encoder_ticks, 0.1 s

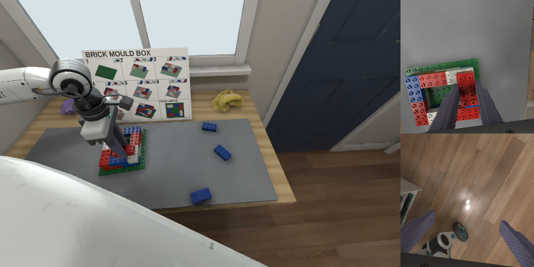R joints 88 108 -91 120 -91 87 -123, 271 -500 121, 0 0 -100, -71 -71 0, 128. L joints 71 91 -78 132 -95 84 -16, 304 370 101, 0 0 -100, -84 -54 0, 31. Torso joints 347. Base. Head 22 51. Camera 140 29 530, 58 24 -78, 38 -93 0
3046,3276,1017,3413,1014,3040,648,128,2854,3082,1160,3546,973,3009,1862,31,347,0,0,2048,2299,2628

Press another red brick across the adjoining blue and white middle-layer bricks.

3046,3276,1017,3413,1014,3040,648,128,2845,3084,1153,3545,962,2996,1857,0,347,0,0,2048,2298,2628
